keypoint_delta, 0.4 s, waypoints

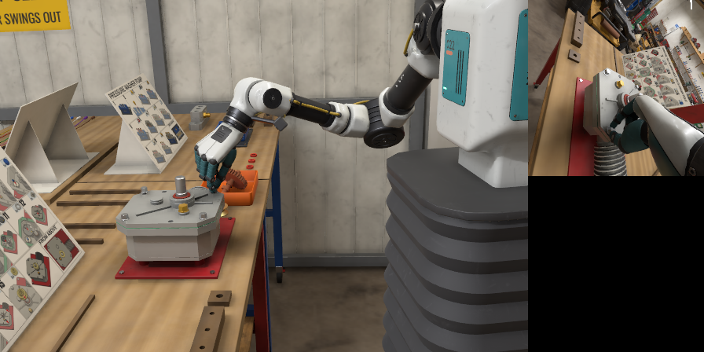R -130 424 1181, -21 96 17, -63 0 -77, 0, tips 12 40 123, 19 57 125, 6 44 68, -10 41 60, -21 40 55. Base. Camera 1442, -1 32 95, 100 4 0

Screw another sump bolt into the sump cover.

R473496512557508461543508493t507513495i501484493m500501496r500500497l500500498 B500499500
